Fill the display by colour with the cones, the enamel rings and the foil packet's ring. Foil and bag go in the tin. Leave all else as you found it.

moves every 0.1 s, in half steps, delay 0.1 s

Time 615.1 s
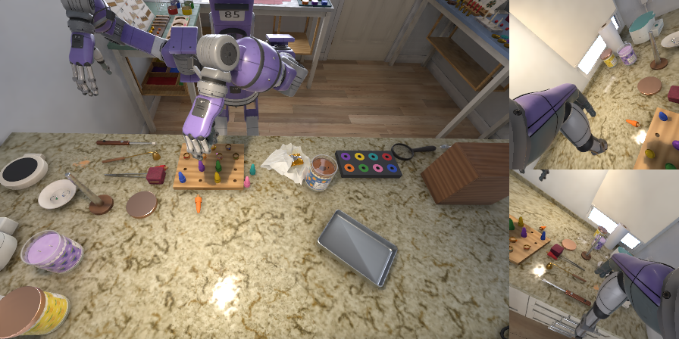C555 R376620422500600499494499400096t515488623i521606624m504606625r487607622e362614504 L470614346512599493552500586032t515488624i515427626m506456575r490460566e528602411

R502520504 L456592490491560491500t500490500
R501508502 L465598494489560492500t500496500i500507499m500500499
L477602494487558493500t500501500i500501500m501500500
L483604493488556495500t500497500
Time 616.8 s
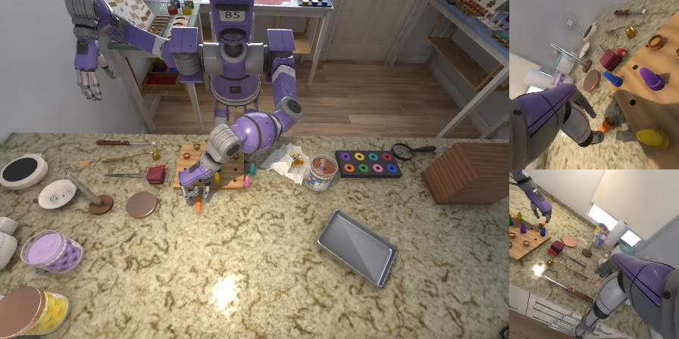C555 R376624423500600499493499400096t515488623i521606624m504606625r487607622e363615508 L459663340504594466599501513017t515475624i515431625m506456574r490460567e532634407

Le513448500
Le510450502
Le506452503
Le500448504
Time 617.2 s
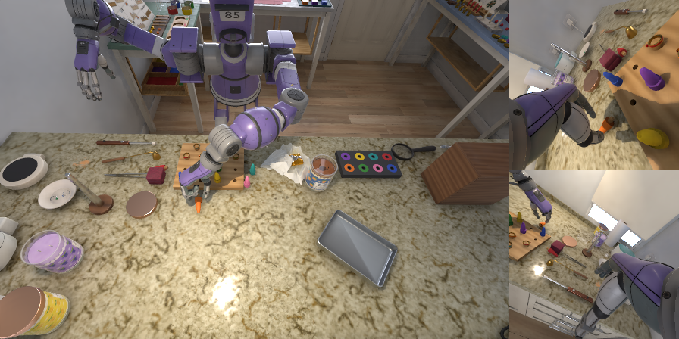C555 R376624423500600499493499400096t515488623i521606624m504606625r487607622e363615508 L459663340504594466599500513017t515475624i515431625m506456574r490460567e535624407

Re500498500 Le497450506
Le492456506
Le489454508
Le487456509
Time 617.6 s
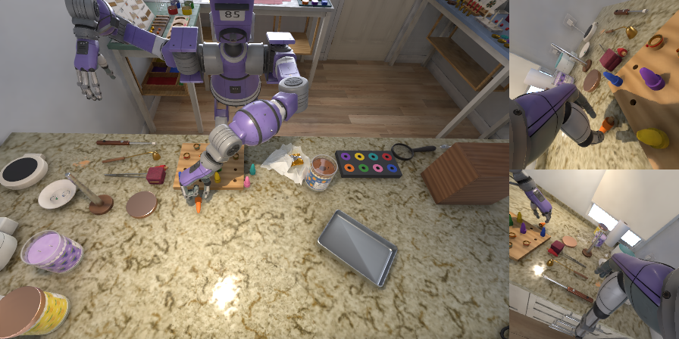C555 R376624423500600499493499400096t515488623i521606624m504606625r487607622e363615508 L459663340504594466599500513017t515475624i515431625m506456574r490460567e534614408

Le484462508
L500500500e486472508
hold
hold
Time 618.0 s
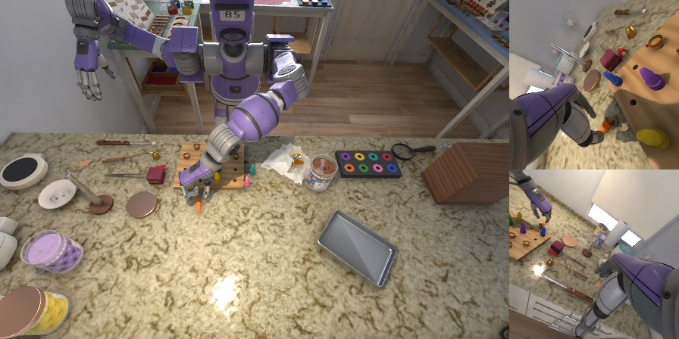C555 R376624423500600499493499400096t515488623i521606624m504606625r487607622e363615508 L459663340504594466599500513017t515475624i515431625m506456574r490460567e532606410

hold
L500520496500502500500t500494500i500504500
L499538489500504500500i500505500e497538490
L499542489t500494500e496542488
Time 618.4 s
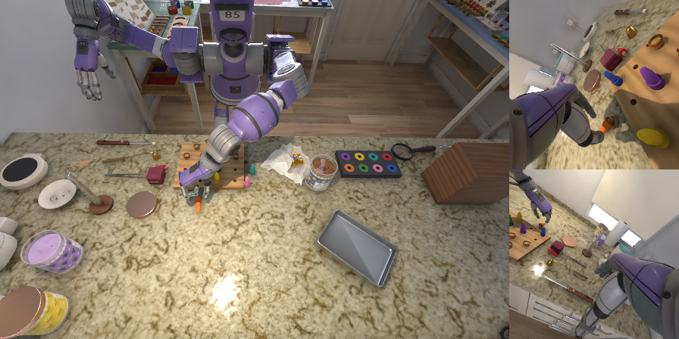C555 R376624423500600499493499400096t515488623i521606624m504606625r487607622e363615508 L459664340504594466599501513016t515474625i515431625m506456574r490460567e531607410

L498532492500502500500t500495500i500505500
L498520496t500496500i500505500
L499512498t500496500i500505500
L499506498t500495500i501505500
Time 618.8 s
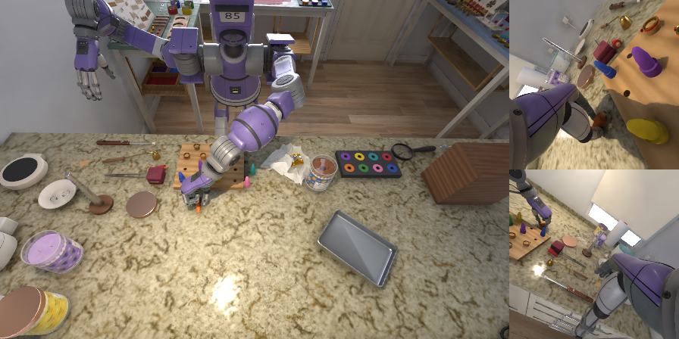C555 R376624423500600499493499400096t515488623i521606624m504606625r487607622e363616508 L459671338503594466599501511005t515467625i515437626m506456574r490460567e530614408

Lt500497499i500503499r500500499
Lt501492497i501508497m500500498r500500498
Lt502487495i502513495m500500497r500500497
Lt502485495i502514495r500500497
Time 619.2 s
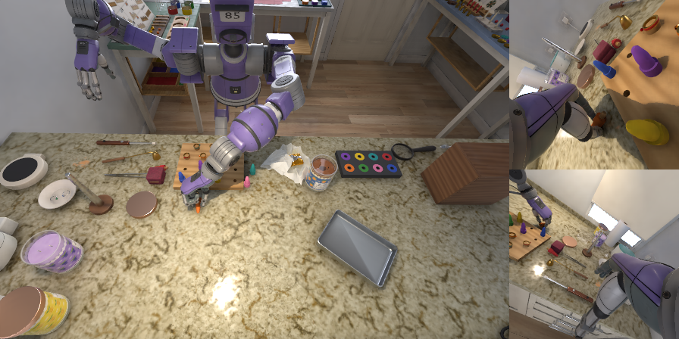C555 R376624423500600499493499400096t515488623i521606624m504606625r487607622e363616508 L459671338503594466599501511004t514467625i515439625m506456574r490460566e530614408

Lm500500497r500500497
Lm500500497r500500497
Lt502487496m500500497r500500497
Lm500500497r500500497
L503496501499494498500
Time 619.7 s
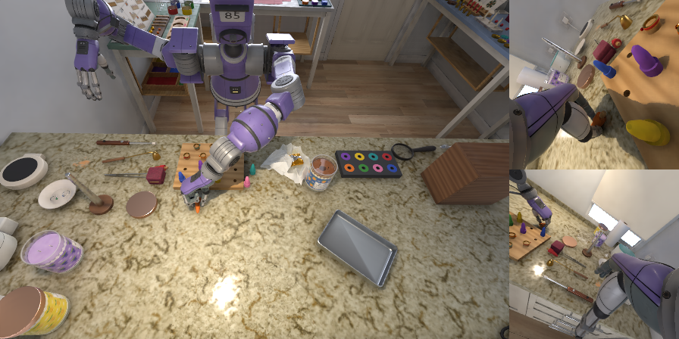C555 R376624423500600499493499400096t515488623i521606624m504606625r487607622e363616508 L458671338503594466599501511002t515465624i516440625m506456569r490460561e530614408

L504490503499486498500m500500497r500499497
L501488506500472500500t502489496i502511496m500500497
L498494510500458500500t501493498i501507498m500500497r500499498e484446513
L496498514500450500500t501494498i501506498m500500497r500499499e474442519
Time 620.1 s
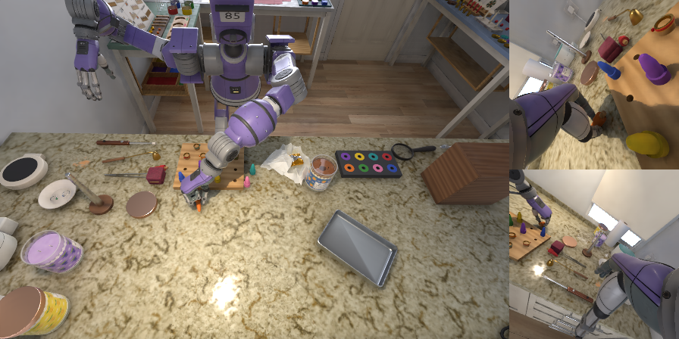C555 R376624423500600499493499400096t515488623i521606624m504606625r487607622e363616508 L459670339508594467597500526003t515466624i516440625m507456566r490459557e530609409

L493500513500446500500t501492498i501507498m500499498r500498499e461448521
L494502514500444500500t501490497i501509497e452456521
L495500512501448502500t501489497i501511497e453468518
L497502511501454502500t501488496i502512496e462482514
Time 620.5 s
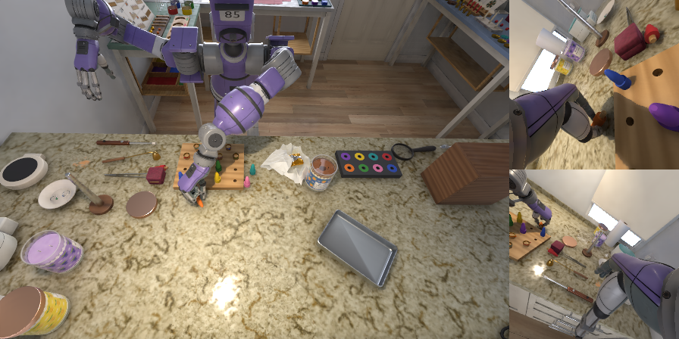C555 R376624423500600499493499400096t515488623i521606624m504606625r487607622e363615508 L458670342521594472580500560003t515466624i516440625m507455563r490457556e523598413

L497502506500462500500t501486496i502513496e470496507
L498504505500474500500t501491497i501509497m500500499
L497504504500484500500t501495499i501505499e489504501
L499506503500492500500m500500501r500500501
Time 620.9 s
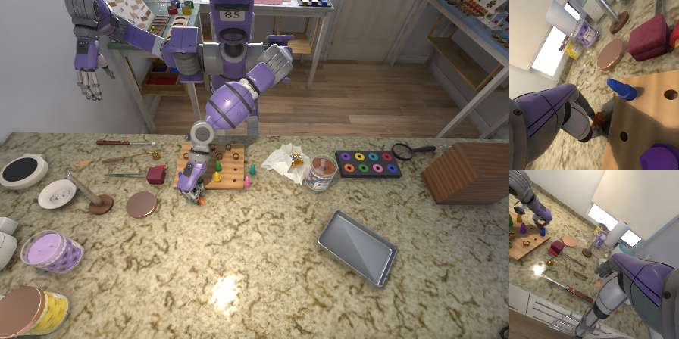C555 R376624423500600499493499400096t515488623i521606624m504606625r487607622e363615508 L458670343526594478563500578003t515466624i516440625m507455563r490457556e516596415

L499506503r500501501e503510494
Li501506498m500501502e506508494
hold
hold
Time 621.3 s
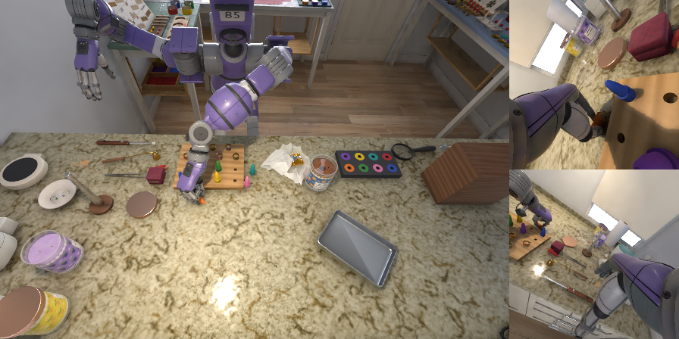C555 R376624423500600499493499400096t515488623i521606624m504606625r487607622e363616508 L458671343527594479561501579004t515466624i516439626m507456564r490458557e517597414

L500502500t501493498i501508498
Lt500495499i500504499
Lt500498500i500501500
L500500500t500501500i500499500e511508494
